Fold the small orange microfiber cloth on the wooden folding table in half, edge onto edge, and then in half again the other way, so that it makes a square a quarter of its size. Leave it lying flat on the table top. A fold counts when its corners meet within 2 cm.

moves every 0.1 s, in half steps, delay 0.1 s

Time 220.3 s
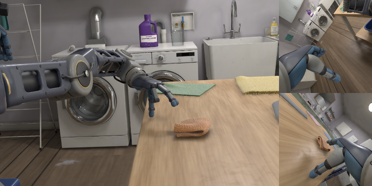C513 R513571505526590465555456429081t512484601i519598600m503604603r492534555e456536463 L409526491500600500492500400081t513510603i518411604m503411605r489410602e362442406

R501496498
Re495492503
Re495490503
Re493486502
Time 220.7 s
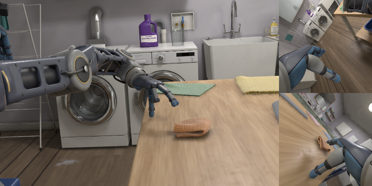C513 R513571506526590465555456429081t512484601i519598600m503604603r492534555e455533464 L409526491500600500492500400081t513510603i518411604m503411605r489410602e362442406

Re493486502
Re493486502
Re498484501
Re498484501
R504496493e499474502
R507496481
R506496471
R505498466
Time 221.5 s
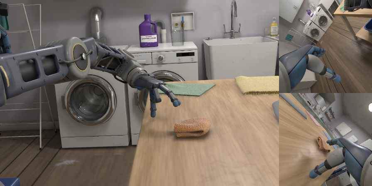C513 R514570503526590465555456429081t512484601i519598600m503604603r492534555e455526464 L409526491500600500492500400081t513510603i518411604m503411605r489410602e362441406

R507498467
R509496467
R509494467
R517496455
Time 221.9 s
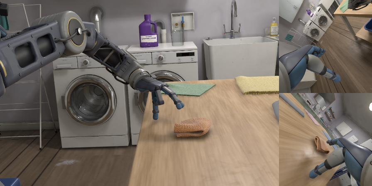C513 R516570497526590465555456429081t512484601i519598600m503604603r492534555e454512462 L409526491500600500492500400081t513510603i518411604m503411605r489410602e362442406

R524496436
R527496431
R527496439
R528502452
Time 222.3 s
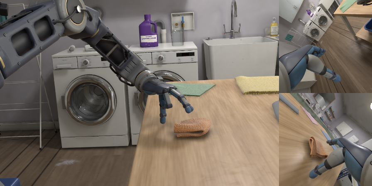C513 R521570484526590465555456429081t512484601i519598600m503604603r492534555e456500458 L409526491500600500492500400081t513510603i518411604m503411605r489410602e362442406

R527508462
R524508471
R520502479
R518498480e503498497
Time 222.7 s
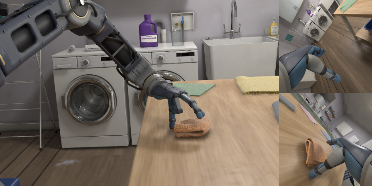C513 R527572477526590465555456429081t512484601i519598600m503604603r492534555e459496455 L409526491500600500492500400081t513510603i518411604m503411605r489410602e362442406

R515498481
R513498483
R515496483
R512498487
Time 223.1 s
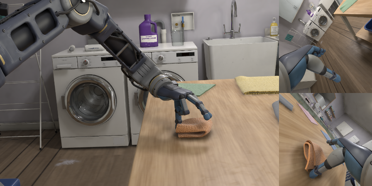C513 R530572473526590465555456429081t512484601i519598600m503604603r492534555e460495454 L409526491500600500492500400081t513510603i518411604m503411605r489410602e362442406

R509498488
R507498489
R506498493
R503498497
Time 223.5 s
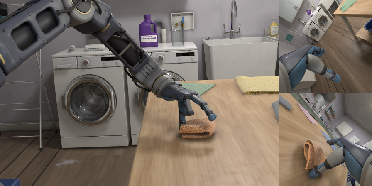C513 R532572471526590465555456429081t512484601i519598600m503604603r492534555e461495454 L409526491500600500492500400081t513510603i518411604m503411605r489410602e362442406

hold
hold
R501498498
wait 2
R487494511
R473492524
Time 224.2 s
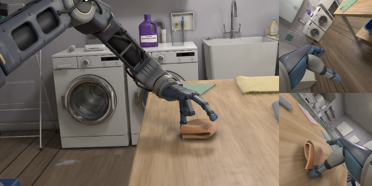C513 R532572471526590465555456429081t512484601i519598600m503604603r492534555e461495453 L409526491500600500492500400081t513510603i518411604m503411605r489410602e362442406

R468494535
R468496541
R470498550
R473498555
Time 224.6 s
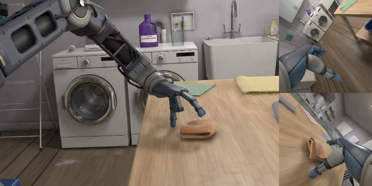C513 R526571480526590465555456429081t512484601i519598600m503604603r492534555e459497456 L409526491500600500492500400081t513510603i518411604m503411605r489410602e362442406

R473498561
R471498567
R475498568
R481498563
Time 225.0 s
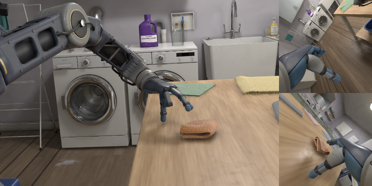C513 R520571494526590465555456429081t512484601i519598600m503604603r492534555e457507460 L409526491500600500492500400081t513510603i518411604m503411605r489410602e362442406

R485498546
R489498524
R495498509
hold
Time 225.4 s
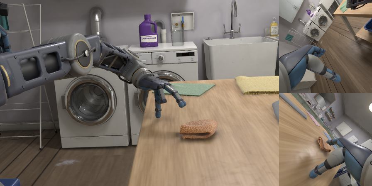C513 R518571502526590465555456429081t512484601i519598600m503604603r492534555e457524463 L409526491500600500492500400081t513510603i518411604m503411605r489410602e362442406

hold
hold
R505488491502494501500
R510480480503486503500
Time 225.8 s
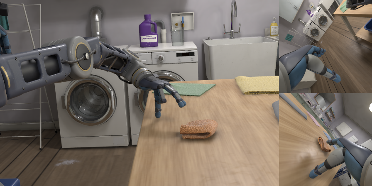C513 R518571502526590465555456429081t512484601i519598600m503604603r492534555e457526463 L409526491500600500492500400081t513510603i518411604m503411605r489410602e362442406

R511474476505482505500
R514476473506480508500
R520472466508476510500e491398471
R524470459507470512500
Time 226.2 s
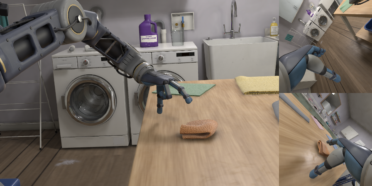C513 R521566498526592472566461436081t512484601i519598600m503604603r492534555e455504460 L409526491500600500492500400081t513510603i518411604m503411605r489410602e362442406

R524476457507466512500
R527484455507466512500
R529492456507468512500
R534496453508470510500
